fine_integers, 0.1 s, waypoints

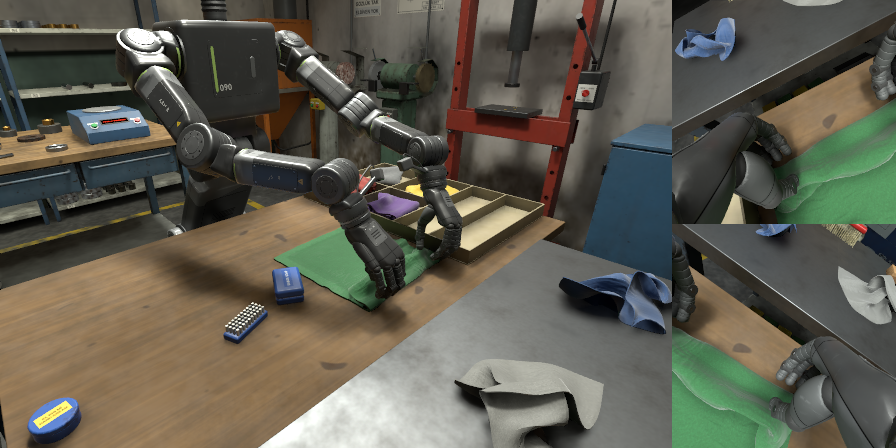R 649 -89 846, -17 17 -97, 99 6 -16, 23, tips 15 29 123, 21 66 125, 4 68 125, -13 69 121, -28 71 109. L 646 83 845, -21 -23 -95, -98 5 21, 26, tips 15 -28 123, 21 -69 125, 4 -69 125, -12 -69 122, -28 -72 109. Base. Camera 1051 -616 1272, -64 64 -42, 71 70 -2
64931,-8867,84612,-20055,-20979,-76,2336,1522,2905,12338,2110,6635,12495,408,6848,12483,-1257,6858,12125,-2787,7079,10943,64586,8306,84539,19708,-20195,286,2612,1507,-2786,12344,2073,-6857,12513,397,-6939,12498,-1237,-6949,12188,-2789,-7150,10936,0,0,0

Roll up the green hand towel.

65084,-8868,83460,-20212,-21075,-417,2391,1522,2605,12438,2110,6735,12495,409,6732,12481,-1260,6848,12128,-2782,7060,10942,64626,8381,83384,19938,-20426,562,1966,1607,-3586,12144,2074,-6557,12413,397,-6739,12398,-1237,-6449,12188,-2789,-6650,10936,-39,-50,6
